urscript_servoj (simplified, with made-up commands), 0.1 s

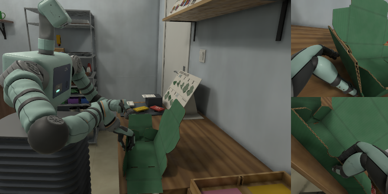R joints 55 61 -69 134 52 -92 108, 415 -151 845, 2 1 -100, 99 14 2, 0, tips 13 31 104, 17 41 104, 3 41 104. L joints 21 33 -36 113 37 -42 90, 465 33 840, 8 -84 -53, -100 -10 0, 81, tips 13 11 103, 17 -88 105, 4 -90 105. Torso joints 230. Camera 490 -896 1276, 0 96 -27, 100 1 2
right: servoj([0.9519, 1.0680, -1.1969, 2.3303, 0.9084, -1.5990, 1.8881])
right: rq_move(255)
right: set_thumb([0.013, 0.031, 0.104])
right: set_index([0.017, 0.041, 0.104])
right: set_middle([0.003, 0.041, 0.104])
left: servoj([0.3644, 0.5734, -0.6201, 1.9719, 0.6398, -0.7396, 1.5643])
left: rq_move(0)
left: set_thumb([0.013, 0.011, 0.103])
left: set_index([0.017, -0.088, 0.105])
left: set_middle([0.004, -0.090, 0.105])
set_torso([0.230])

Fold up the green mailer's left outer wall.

right: servoj([0.9457, 1.0619, -1.2024, 2.3218, 0.8983, -1.5909, 1.8844])
right: rq_move(253)
right: set_thumb([0.017, 0.057, 0.091])
right: set_index([0.016, 0.025, 0.096])
right: set_middle([0.004, 0.034, 0.101])
left: servoj([0.3872, 0.5616, -0.6302, 1.9673, 0.6515, -0.7566, 1.5663])
left: set_index([0.019, -0.091, 0.104])
left: set_middle([0.004, -0.089, 0.105])
